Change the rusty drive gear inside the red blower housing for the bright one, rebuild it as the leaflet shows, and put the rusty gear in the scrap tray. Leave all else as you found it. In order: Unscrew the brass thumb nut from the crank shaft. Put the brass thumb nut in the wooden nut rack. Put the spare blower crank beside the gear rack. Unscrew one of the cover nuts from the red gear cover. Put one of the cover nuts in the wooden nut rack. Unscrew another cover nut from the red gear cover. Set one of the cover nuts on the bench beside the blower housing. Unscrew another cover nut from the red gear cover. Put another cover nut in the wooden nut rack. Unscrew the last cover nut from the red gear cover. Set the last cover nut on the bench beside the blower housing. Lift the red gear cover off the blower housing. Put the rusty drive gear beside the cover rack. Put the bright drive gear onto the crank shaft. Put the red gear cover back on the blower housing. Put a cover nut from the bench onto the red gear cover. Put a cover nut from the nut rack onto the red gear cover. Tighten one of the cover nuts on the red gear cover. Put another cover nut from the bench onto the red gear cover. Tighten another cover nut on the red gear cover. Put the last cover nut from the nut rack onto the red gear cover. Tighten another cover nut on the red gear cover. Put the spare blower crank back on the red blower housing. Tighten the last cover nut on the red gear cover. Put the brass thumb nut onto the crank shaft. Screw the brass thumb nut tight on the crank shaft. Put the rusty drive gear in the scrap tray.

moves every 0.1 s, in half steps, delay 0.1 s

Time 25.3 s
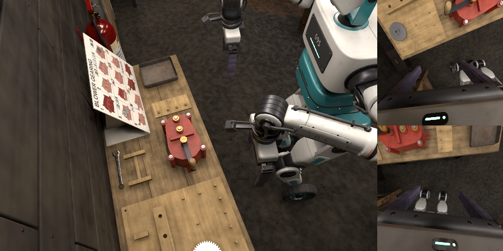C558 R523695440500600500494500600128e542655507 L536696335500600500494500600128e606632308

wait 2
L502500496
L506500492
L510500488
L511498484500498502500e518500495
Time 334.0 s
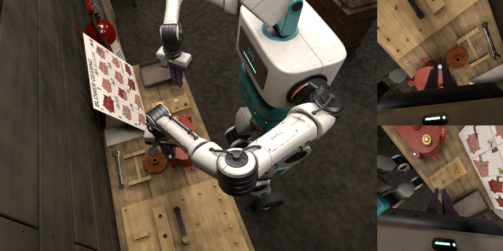C558 R472725440500600500410500544012e479657515 L466734360500600500401500515012e516645308

L500500500502592500500e500506498
L500500500502614500500
L500500500500618500500
L498500500500618500500e500506498
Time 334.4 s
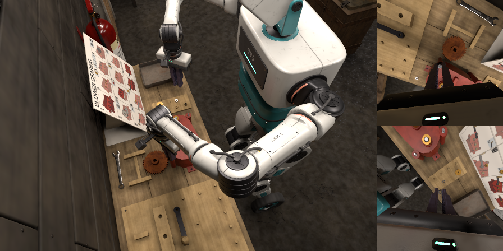C558 R472725440500600500410500544012e479657515 L466734360500600500433500574012e516647307

L498500502500616500500
L498500502500616502500
L498500502500618502500e503504496
L498500502500618500500
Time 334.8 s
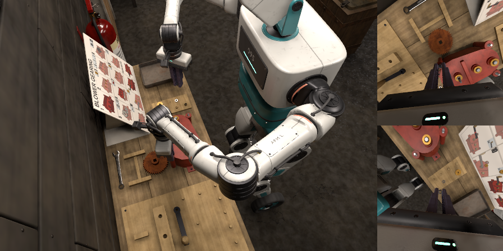C558 R472725440500600500410500544012e479657515 L466734359500600500515500599012e516649306

L498500502500618500500
L500500502502616500500e500506498
L500500502502616500500
L500500502502618500500e500500500
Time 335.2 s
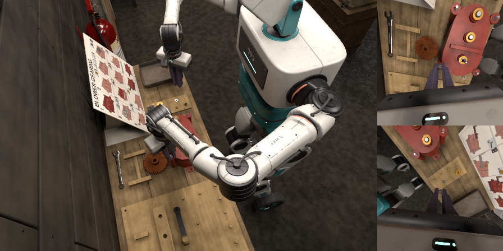C558 R472725440500600500410500544012e479657515 L466734359500600500586500551012e516650306

L500500502500618500500
L500500502500618502500
L500500502502610500500
L500500500500570500500
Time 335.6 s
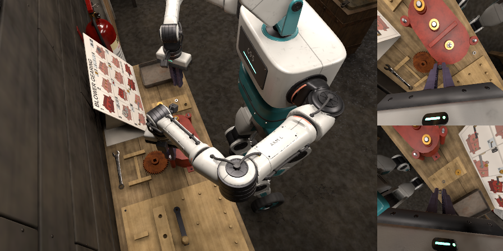C558 R472725440500600500410500544012e479657515 L466734360500600500594500466014e516651306

L498500500500526500500
hold
hold
L500500500500500500514
L500500500500500500511
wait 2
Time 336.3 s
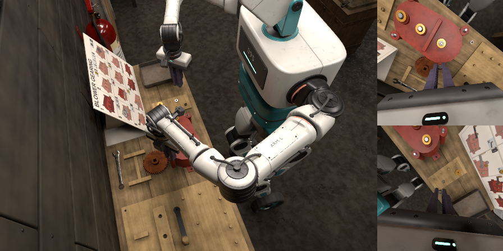C558 R472725440500600500410500544012e479657515 L466734360500600500585500448014e516652306

hold
hold
R501500496500498500500 L500496500
R508498477500492500500 L502476500500496500500e502480500
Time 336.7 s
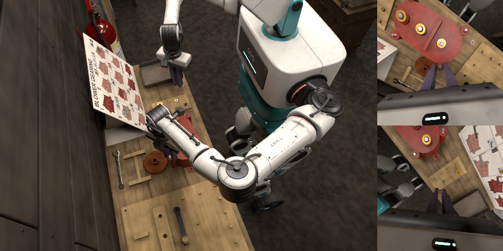C558 R472725440500600500410500544012e479657515 L466734360500600500585500448025e516652306

R515498454500484500500 L511458498500484500500
R522496429502478502500e460492431 L536464493500450500500
R527494411500472502500e457490406 L561482489500414500500
R530492404500468500500e461490403 L572496485500398500500
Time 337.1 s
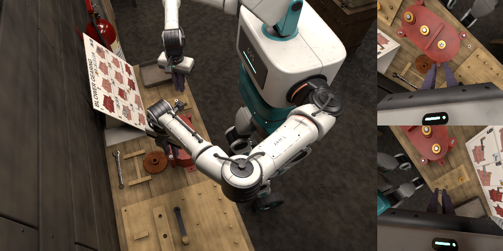C558 R475725431500600500406500533012e474657506 L470727359500600500593500464025e519648303

R530496406498470500500 L574504485500394500500
R525504419498474500500 L576508486500392498500e541492467
R520514437498480500500 L574506487500392498500
R513528466498488500500 L571512489500392498500
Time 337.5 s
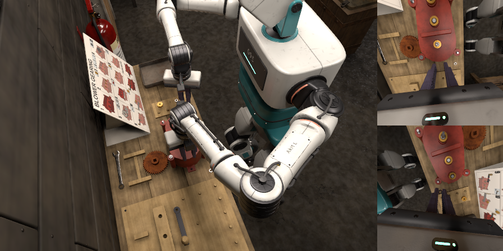C558 R481724411500600501401500512012e467655485 L486727356499600500591501541025e528645295

R502532488 L565518488500392498500
R498520500 L554526492500392498500e526510480
L542538494500392498500e517512487
L525552495500394498500e505524493
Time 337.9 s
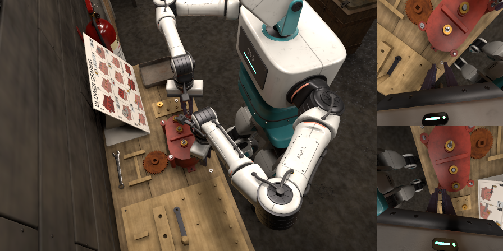C558 R482730406500600500400500506012e466658480 L500731353499600500533500595025e536646290

L511560498502400498500e496532499
L502556498500416500500
L500542500500436500500
L502524500500464500500
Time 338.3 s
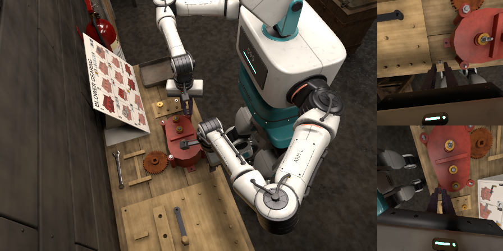C558 R482730407500600500400500507012e466658480 L503743353500600500461500592025e535652289

hold
hold
hold
R500502500 L498516502
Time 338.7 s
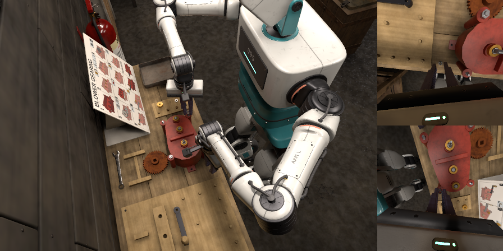C558 R482730407500600500400500507012e466658480 L503746353500600500447500585025e535654289

R502506500 L498534502
R500508500 L500538502
R500508500 L500530500
R500508500 L500516500
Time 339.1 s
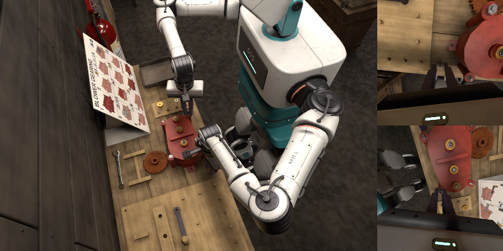C558 R482731407500600500400500507012e466659480 L503752353500600500447500585025e534658290

R500508500502508500500
R500506500502548500500 L500500500
R500502500498592500500
R502502500498612500500
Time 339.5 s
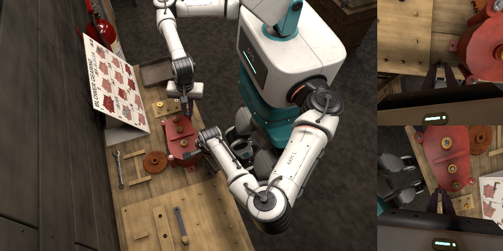C558 R482732407500600501402499522012e466660479 L503754353500600500447500585025e533659290

R502502500500616500500
R502502500500616500500
R500502500498616500500
R500502500498614500500
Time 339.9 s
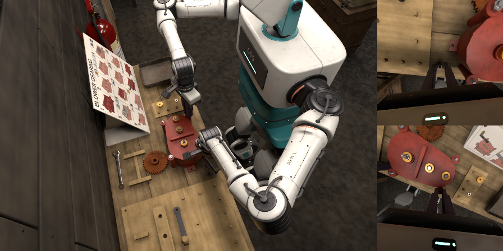C558 R482732407499600500453499588012e466661480 L503754353500600500447500585025e533659290

R500502500500614500500
R500502500500616500500
R500502500500616500500e500502502
R500502500498616500500
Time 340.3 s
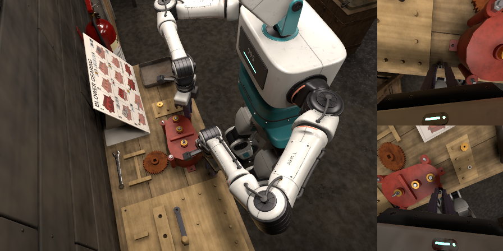C558 R482732407499600500538500593012e466663480 L503754353500600500447500585025e533659290

R502502500500616500500
R502502500500616500500
R502502500500616500500
R502502500498616500500
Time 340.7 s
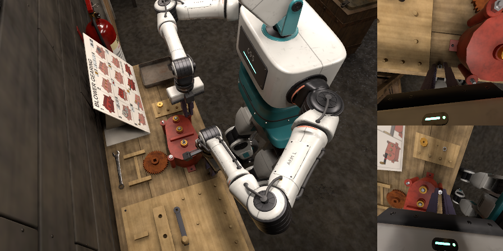C558 R482732407500600500595500530012e466664480 L503754353500600500447500585025e533659290

R502502500498616500500
R502502500500616500500e500502500
R502502500500614500500
R502502500500614500500
